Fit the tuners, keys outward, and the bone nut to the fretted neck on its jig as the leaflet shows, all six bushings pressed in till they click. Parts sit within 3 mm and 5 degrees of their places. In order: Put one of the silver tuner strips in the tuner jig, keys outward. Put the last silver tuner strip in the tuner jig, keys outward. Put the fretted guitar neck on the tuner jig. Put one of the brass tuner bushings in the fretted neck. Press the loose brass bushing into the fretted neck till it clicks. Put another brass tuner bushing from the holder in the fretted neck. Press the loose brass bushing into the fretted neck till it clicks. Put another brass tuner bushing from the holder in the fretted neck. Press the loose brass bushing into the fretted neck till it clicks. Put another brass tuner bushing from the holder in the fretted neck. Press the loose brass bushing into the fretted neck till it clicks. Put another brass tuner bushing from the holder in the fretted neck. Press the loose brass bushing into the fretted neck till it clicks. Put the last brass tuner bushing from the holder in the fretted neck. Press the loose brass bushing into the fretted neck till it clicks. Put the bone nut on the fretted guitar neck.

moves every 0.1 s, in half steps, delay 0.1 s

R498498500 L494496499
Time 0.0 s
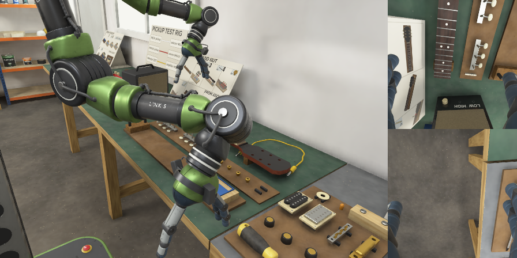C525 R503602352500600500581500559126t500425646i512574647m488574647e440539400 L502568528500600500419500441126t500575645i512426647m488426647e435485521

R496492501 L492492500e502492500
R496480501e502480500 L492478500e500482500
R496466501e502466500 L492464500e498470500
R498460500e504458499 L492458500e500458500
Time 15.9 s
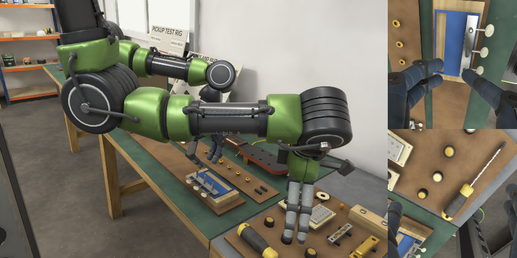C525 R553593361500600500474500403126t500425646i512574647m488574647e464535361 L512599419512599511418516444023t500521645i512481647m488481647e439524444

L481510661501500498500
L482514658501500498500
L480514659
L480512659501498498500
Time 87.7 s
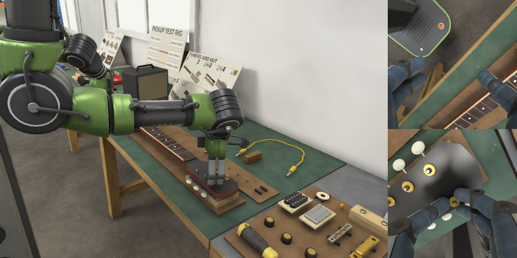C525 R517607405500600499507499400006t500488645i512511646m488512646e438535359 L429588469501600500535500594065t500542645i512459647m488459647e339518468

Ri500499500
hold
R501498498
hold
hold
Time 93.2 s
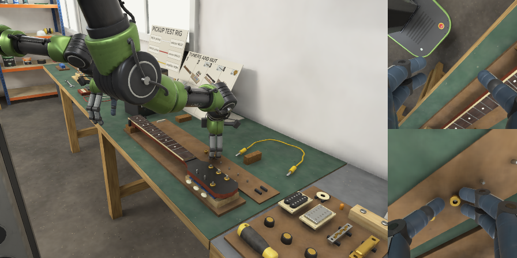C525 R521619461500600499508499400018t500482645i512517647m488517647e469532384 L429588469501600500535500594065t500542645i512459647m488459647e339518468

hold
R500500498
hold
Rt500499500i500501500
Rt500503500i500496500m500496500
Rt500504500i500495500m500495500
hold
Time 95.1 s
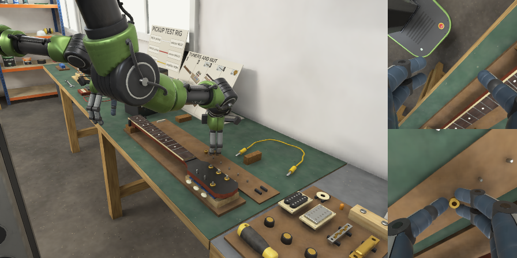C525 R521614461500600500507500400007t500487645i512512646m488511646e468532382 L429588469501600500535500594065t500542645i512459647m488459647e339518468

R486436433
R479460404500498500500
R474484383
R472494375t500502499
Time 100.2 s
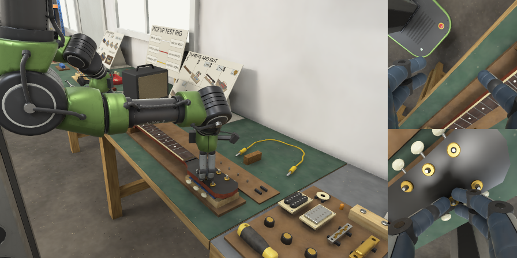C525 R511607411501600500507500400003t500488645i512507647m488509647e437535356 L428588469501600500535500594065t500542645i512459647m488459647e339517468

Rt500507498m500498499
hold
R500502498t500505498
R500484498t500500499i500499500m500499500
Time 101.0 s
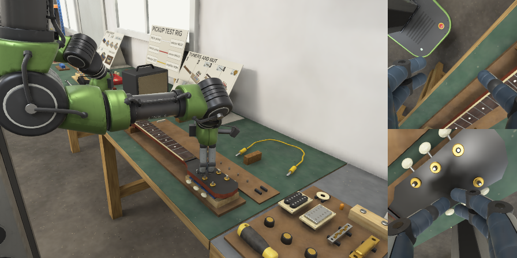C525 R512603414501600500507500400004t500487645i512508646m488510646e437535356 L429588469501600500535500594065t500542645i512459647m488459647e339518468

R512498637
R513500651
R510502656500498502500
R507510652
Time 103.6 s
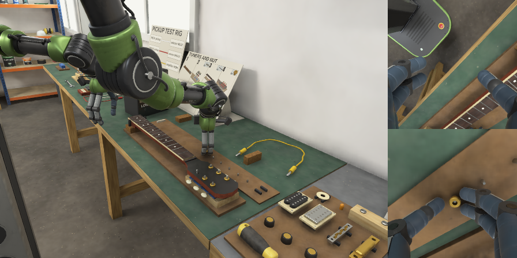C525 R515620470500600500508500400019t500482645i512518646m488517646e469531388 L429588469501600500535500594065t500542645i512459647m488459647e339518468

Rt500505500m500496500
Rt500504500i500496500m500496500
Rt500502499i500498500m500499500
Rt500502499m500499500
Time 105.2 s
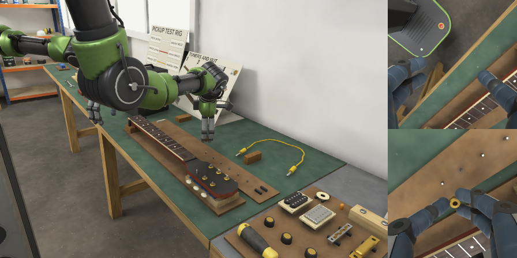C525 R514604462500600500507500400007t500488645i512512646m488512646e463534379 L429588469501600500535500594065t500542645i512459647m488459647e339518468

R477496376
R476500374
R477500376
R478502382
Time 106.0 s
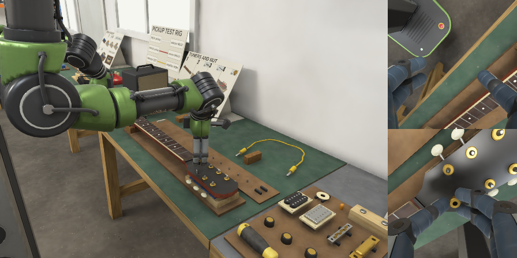C525 R507603423500600500508500400007t500488645i512512646m488512646e440535355 L429588469501600500535500594065t500542645i512459647m488459647e339518468

R498502482
hold
hold
hold
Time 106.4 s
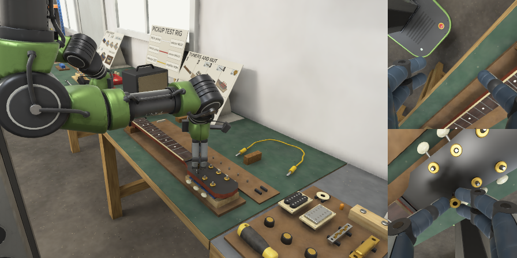C525 R506603420500600500508500400007t500488645i512512646m488512646e437535354 L429588469501600500535500594065t500542645i512459647m488459647e339518468

R498498499496498501500
R495498497493500504500
hold
hold
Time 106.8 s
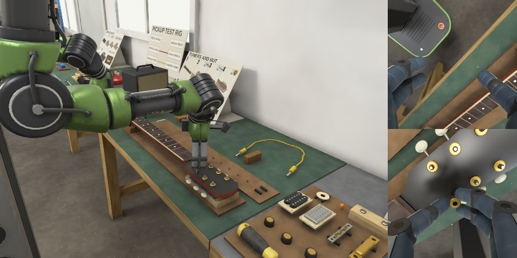C525 R506603419499600497508497400007t500488645i512512646m488512646e438535354 L429588469501600500535500594065t500542645i512459647m488459647e339518468

hold
hold
R500502498498500500500
R500504498
R500506500
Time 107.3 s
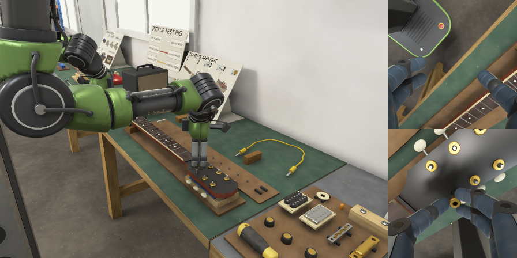C525 R506603419498600496508496400007t500488645i512512646m488512646e439535354 L429588469501600500535500594065t500542645i512459647m488459647e339518468

R500510500498500500500
R500512500
R500512498
R500510498
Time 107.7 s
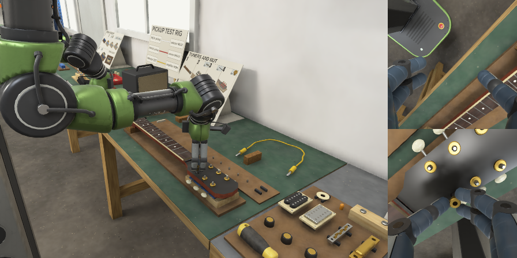C525 R506605419498600495508495400007t500488645i512512646m488512646e439535355 L429588469501600500535500594065t500542645i512459647m488459647e339518468

R500508498
hold
hold
hold
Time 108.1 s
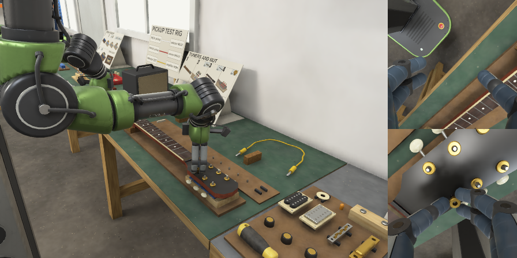C525 R506606419498600495508495400007t500488645i512512646m488512646e440535355 L429588469501600500535500594065t500542645i512459647m488459647e339518468

Rt500501500
Ri500499500
Rt500499500i500501500m500501500
Rt500498500i500502500m500503500
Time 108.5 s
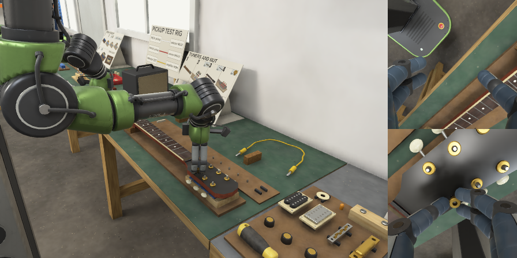C525 R506607419498600495508495400007t500488645i512512646m488512646e440535355 L429588469501600500535500594065t500542645i512459647m488459647e339518468

Rt500496500i500504500m500504500
Rm500504500
Rt500497500
Rt500498500
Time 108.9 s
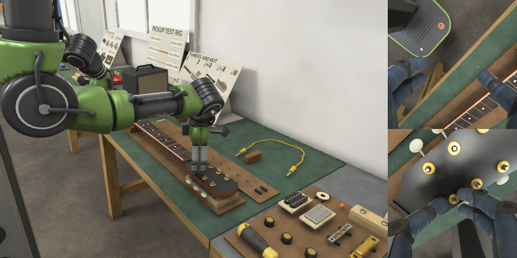C525 R506607419498600495508495400014t500484645i512515647m488515646e440535355 L429588469501600500535500594065t500542645i512459647m488459647e339518468

Ri500501500
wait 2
R501500498506498499500t500504500i500495500m500495500
R501500496511498495500
R501504494t500505500i500495500m500495500
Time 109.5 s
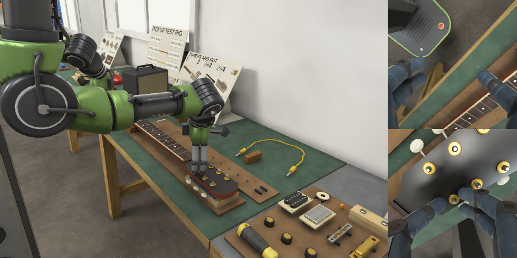C525 R506607419498600497508497400013t500484645i512515647m488514647e439535355 L429588469501600500535500594065t500542645i512459647m488459647e339518468

R499508496t500505500i500495500m500495500
R500508498t500505500i500495500m500495500
R500508498t500499500i500495500m500495500
Rt500499500i500495500m500495500
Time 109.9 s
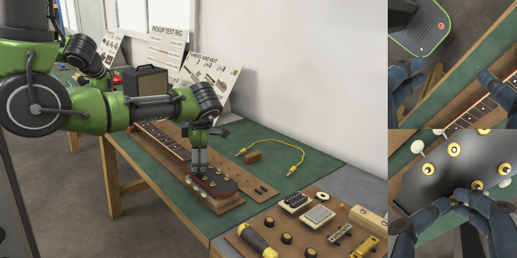C525 R506607419500600500508500400003t500489646i512509647m488509647e438535354 L428588469501600500535500594065t500542645i512459647m488459647e339518468

Rt500503499i500498499m500498499
Rt500508497i500497498m500498498
hold
Rt500506498i500497498m500497498
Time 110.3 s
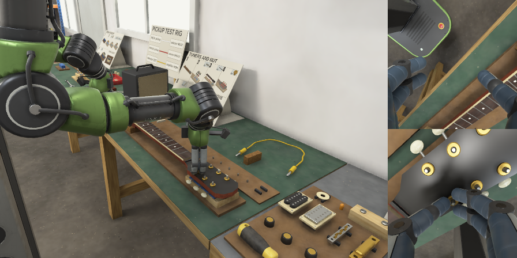C525 R506607419500600500508500400001t500490645i512508646m488507646e438535354 L428588469501600500535500594065t500542645i512459647m488459647e339518468

Ri500497499m500497499
hold
R499492496t500502500i500499500m500499500
R499476496t500496501i500505501m500504501
R501462496500494500500t500492501i500510501m500510501
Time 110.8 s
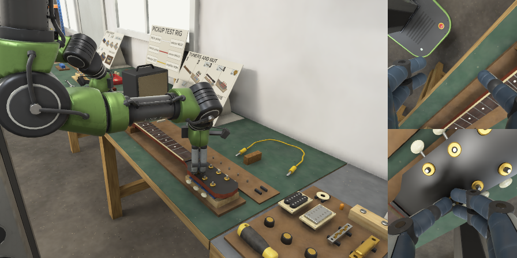C525 R506607419500600500508500400000t500491644i512506645m488507646e437535354 L428588469501600500535500594065t500542645i512459647m488459647e339518468

R503458497500484500500t500491501i500511501m500510501
R504462499500468500500
R505470503500456500500
R508474506500448500500
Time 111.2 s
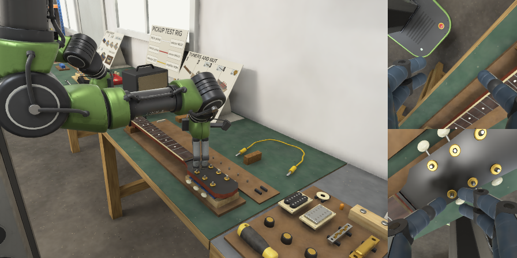C525 R506601418500600500517500401016t500483646i512516647m488516647e438535354 L429588469501600500535500594065t500542645i512459647m488459647e339518468

R512478505500446500500m500501500
R511482504498452500500
R509486502499460502500
R504490501500472502500
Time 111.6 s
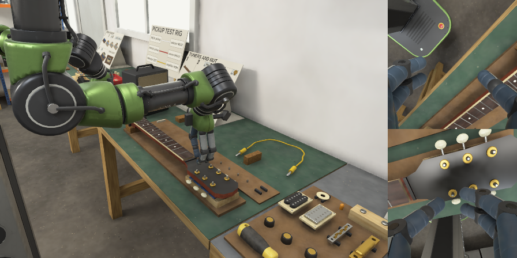C525 R508597419501600500546500411019t500482646i512518647m488517647e443536358 L429588469501600500535500594065t500542645i512459647m488459647e339518468

hold
R500498500500496500500
hold
hold
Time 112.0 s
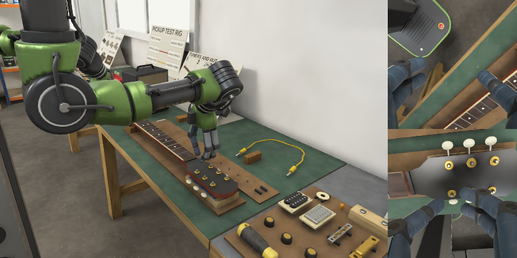C525 R509596420500600500557500418019t500482646i512518647m488517647e446536360 L429588469501600500535500594065t500542645i512459647m488459647e339518468

hold
B500503502
B501511506
B503522512
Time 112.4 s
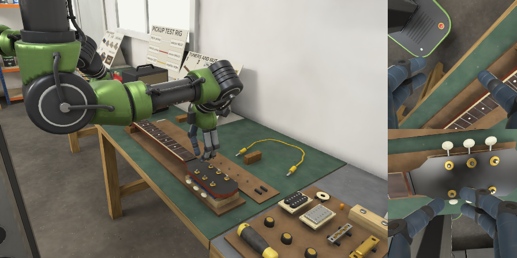C525 R509596420500600500557500418019t500482646i512518647m488517647e446536360 L428588469501600500535500594065t500542645i512459647m488459647e338518469

B504532519
R494498510 B505541524
B505549528
B506555532
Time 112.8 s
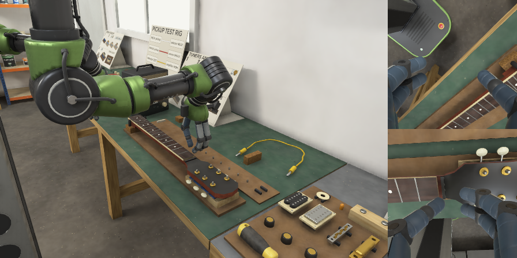C525 R502596437500600500561500421019t500482646i512518647m488517647e442536374 L420588481501600500530500595065t500542645i512459647m488459647e329517476

B506559535
B506561536
B506562536
B506561535
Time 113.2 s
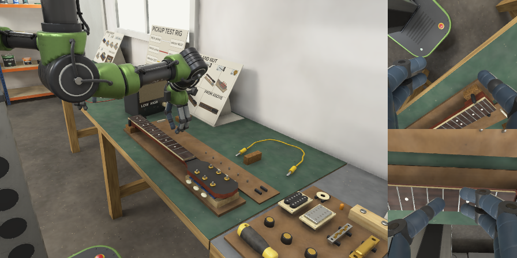C525 R487596469500600500569500427019t500482646i512518647m488517647e433536400 L400588505501600500520500598065t500542645i512459647m488459647e311518491

B505558534
B505553531
B505546527
B504538522
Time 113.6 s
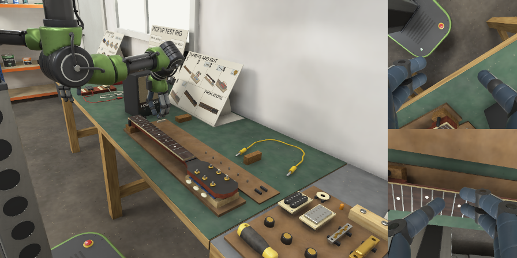C525 R467596500500600499576499435019t500482646i512518647m488517647e422536426 L377588527501600500510500600065t500542645i512459647m488459647e291518503

B503530517
B503520512
B502509506
hold
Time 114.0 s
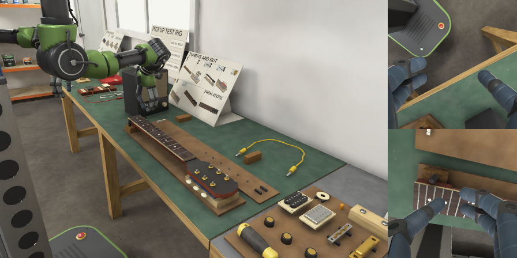C525 R456596515500600500579499439019t500482646i512518647m488517647e415536439 L365588538501600500505500600065t500542645i512459647m488459647e280518510

hold
hold
hold
hold
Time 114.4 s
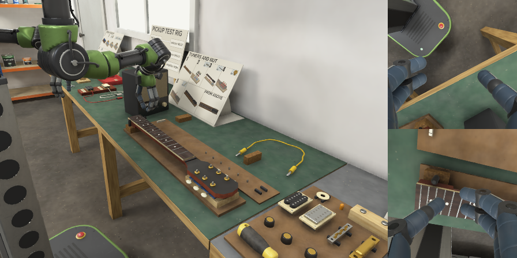C525 R456596515500600500579500439019t500482646i512518647m488517647e414536439 L365588537501600500504500600065t500542645i512459647m488459647e279518510

hold
hold
hold
hold
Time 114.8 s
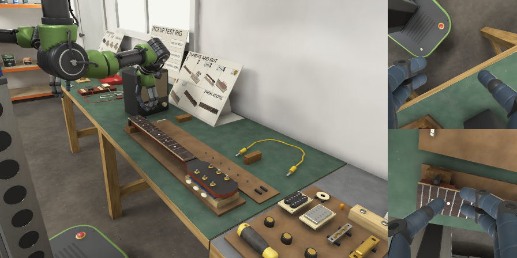C525 R456596516500600500579500439019t500482646i512518647m488517647e414536439 L364588538501600500504500600065t500542645i512459647m488459647e279518510

hold
Rt500494502i500505502m500506502
Rt500477505i500522505m500522505
Rt500460503i500539503m500541503
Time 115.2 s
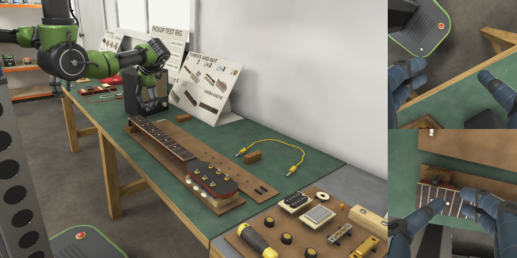C525 R456596516500600500579500439021t500481646i512519647m488518647e414536439 L365588537501600500504500600065t500542645i512459647m488459647e279518510

Rt500452498i500543499m500546498
Ri500536495m500534495
Rt500480495i500522495m500520495
hold
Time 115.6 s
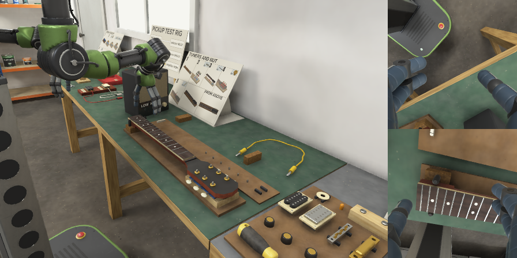C525 R456596516500600500579500439115t500432648i512563649m488565649e414536439 L365588538501600500504500600065t500542645i512459647m488459647e279518510

Rt500497499i500504499
Rt500502500i500498500m500498500
R502502508502488500500t500511500i500489500m500489500
R506504517506472499500t500512500i500488500m500488500
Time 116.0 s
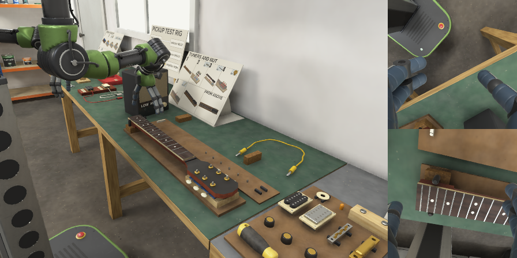C525 R456596516500600500579500439126t500427646i512572647m488571647e414536439 L365588538501600500504500600065t500542645i512459647m488459647e279518510

R513508530508454500500t500511499i500489499m500489499
R517512537510440500500t500511500i500489500m500489500
R520514542512432499500t500511500i500489500m500488500
R520514542514428499500t500512500i500488500m500488500
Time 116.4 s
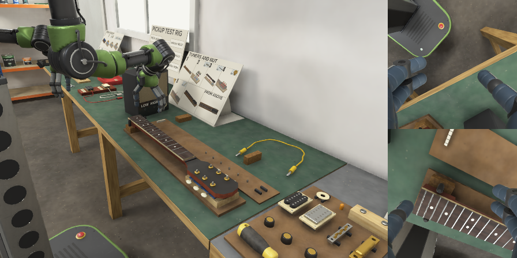C525 R458597521500600505593502464097t500442646i512556647m488556647e419536445 L365588537501600500504500600065t500542645i512459647m488459647e279518510

R519512545514428499500t500511499i500488498m500488497
R519512545514430497500t500511495i500488494m500488492
R518512543517436494500t500512489i500487487m500487486
R518512539519444491500t500513485i500488486m500490487
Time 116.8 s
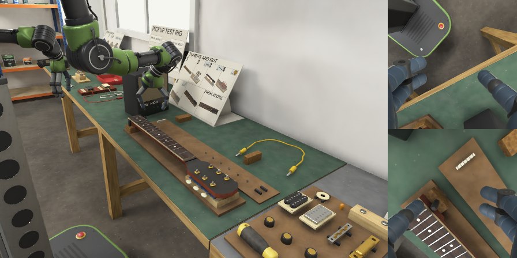C525 R462600529498599513600501507066t500457643i512540643m488539641e427535455 L365588538501600500504500600065t500542645i512459647m488459647e279518510

R514512532518452490500t500504499i500499500m500499500
R512514526516456490500t500500498i500501498m500500498
R510520524511456493500t500501499i500500499m500499499
R510528526505456497500t500509495i500493496m500493496
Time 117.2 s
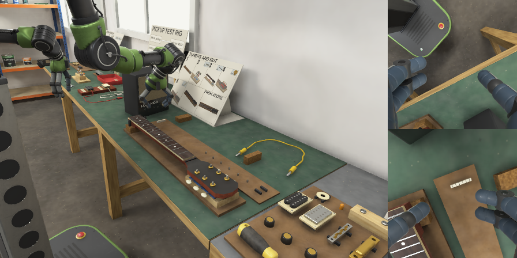C525 R464603535498597523593494536053t500464636i512534636m488534634e431534460 L365588538501600500504500600065t500542645i512459647m488459647e279518510

R510544526499456502500t500500498i500500498m500500498
R510558524494458508500t500500499i500500499m500500499
R507562521494466508500t500505497i500496498m500496498
R506556517497478505500t500499500i500501500m500501500
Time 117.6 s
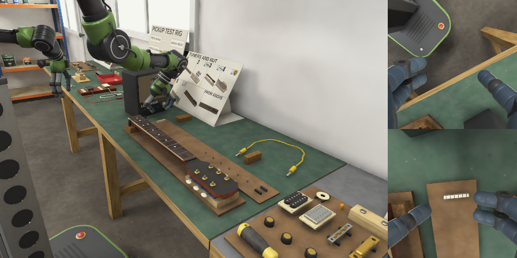C525 R466611540490597521581496559048t500467632i512532633m488531632e437530470 L365588538501600500504500600065t500542645i512459647m488459647e279518510

R504538507500488500500t500505497i500496498m500497498
Rt500498499i500501499m500502500
hold
hold
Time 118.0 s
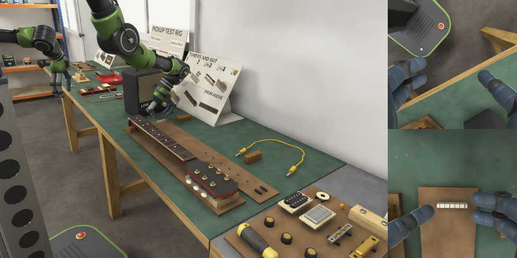C525 R467617542487597519576497565043t500470630i512530631m488530630e443526478 L365588538501600500504500600065t500542645i512459647m488459647e279517510

hold
R502504500
R502512501498502500500
R502520500
